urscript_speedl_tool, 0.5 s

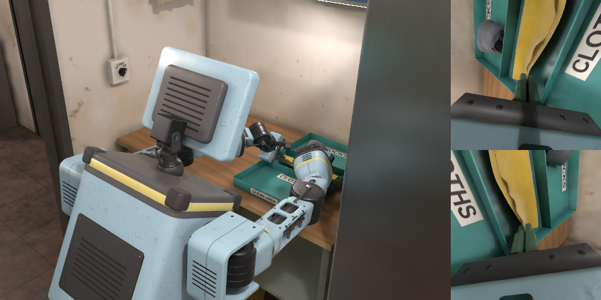R 377 929 1526, 42 74 53, 49 -68 55, 3. L 222 929 1664, 48 74 48, -49 68 -55, 3. Base. Camera 969, 0 47 88, 100 0 0

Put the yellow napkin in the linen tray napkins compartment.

speedl(in_tool([0.000, -0.003, 0.000, 0.02, 0.00, 0.00]), a=5) # right
rq_move(255) # right
speedl(in_tool([0.000, 0.004, 0.000, -0.02, 0.00, 0.00]), a=5) # left
rq_move(255) # left
set_base([0.000, 0.000, 0.000])
